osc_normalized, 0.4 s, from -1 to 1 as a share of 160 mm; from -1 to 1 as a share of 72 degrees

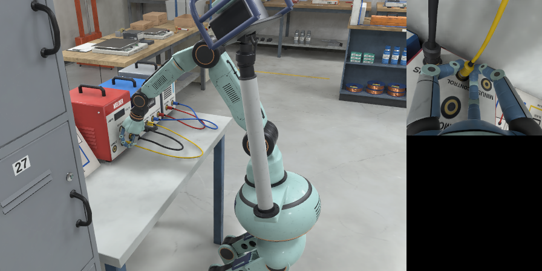R 545 17 924, 39 -1 -92, 2 100 0, 9, tips 0 -28 145, 4 1 146, -5 2 147. Base. Camera -307 1263 1696, 33 -83 -45, -93 -36 -1

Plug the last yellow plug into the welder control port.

[0.085, 0.002, 0.002, 0.003, -0.028, 0.000, 0.50, 0.000, 0.001, 0.000, 0.001, -0.001, 0.000, 0.003, 0.005, -0.001, 0.000, 0.000, 0.000]
